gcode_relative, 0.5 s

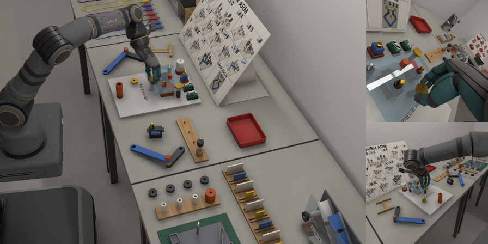R 497 110 66, 0 0 -100, 42 -91 0, 22, tips 13 20 104, 18 54 106, 3 55 105. Camera 353 -1159 1134, 14 69 -71, 99 -16 4

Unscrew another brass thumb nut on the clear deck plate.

G91 G1 X0.3 Y0.0 Z0.4 A0.0 B0.0 C5.0 S3.5
M100 (thumb) 0.3 14.1 -2.6
M100 (index) -0.1 -10.1 -2.9
M100 (middle) 0.4 -4.0 -2.0
